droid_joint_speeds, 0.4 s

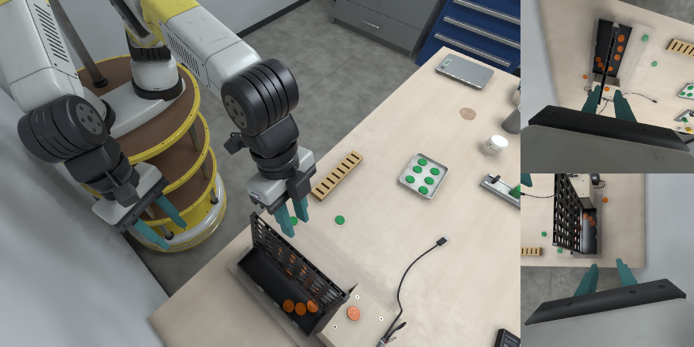R joints -47 27 -62 105 35 43 137, 644 -162 325, 36 9 -93, 23 -97 0, 40. L joints -29 50 -32 51 13 65 7, 812 14 362, 34 0 -94, -2 100 0, 30. Camera 913 -174 840, -39 38 -84, 71 71 -1

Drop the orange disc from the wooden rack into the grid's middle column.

[0.00, 0.00, 0.00, 0.00, 0.00, 0.00, 0.00, 0.64, -0.01, -0.04, 0.00, -0.01, -0.01, 0.05, 0.00, 0.72]
